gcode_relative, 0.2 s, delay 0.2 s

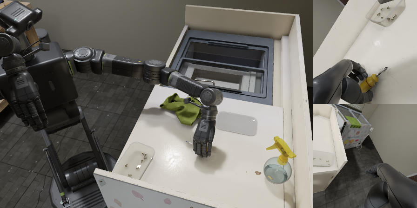R 370 3 323, 0 0 -100, 100 0 0, 96, tips 15 -12 123, 21 106 124, 4 106 125, -13 107 122, -28 104 102. L 573 519 16, 16 10 -98, -55 84 -1, 37, tips 15 -22 125, 21 -74 125, 4 -74 125, -13 -74 122, -27 -77 109. Camera 1079 104 919, -65 28 -70, 45 89 -5

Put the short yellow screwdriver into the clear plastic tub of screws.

T2 G91 G1 X0.0 Y0.0 Z0.0 A0.0 B0.0 C0.0 S23.4
T2 M100 (thumb) 0.1 -2.6 0.0
T2 M100 (index) 0.0 2.7 0.0
T2 M100 (middle) 0.0 2.6 0.2
T2 M100 (ring) 0.0 3.0 0.0
T2 M100 (little) -0.1 2.9 0.0
